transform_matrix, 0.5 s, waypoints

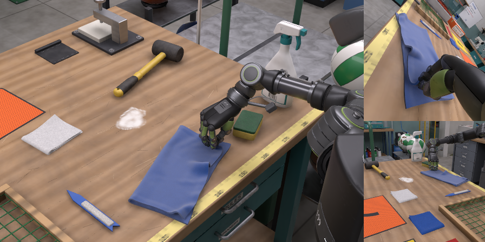R 263 -490 25, 8 4 -100, 90 42 9, 0, tips 17 45 110, 24 57 111, 6 63 113, -11 58 111, -28 60 99. Camera 426 651 977, -5 -79 -61, -100 5 2
matrix: -0.421 0.904 0.079 0.263 0.907 0.419 0.041 -0.490 0.004 0.089 -0.996 0.025; gripper: 0.000; thumb: 0.017 0.045 0.110; index: 0.024 0.057 0.111; middle: 0.006 0.063 0.113; ring: -0.011 0.058 0.111; little: -0.028 0.060 0.099

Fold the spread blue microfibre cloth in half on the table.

matrix: -0.421 0.904 0.079 0.264 0.907 0.419 0.041 -0.490 0.004 0.089 -0.996 0.024; thumb: 0.018 0.052 0.109; index: 0.024 0.053 0.110; middle: 0.006 0.059 0.113; ring: -0.011 0.054 0.111; little: -0.028 0.056 0.099
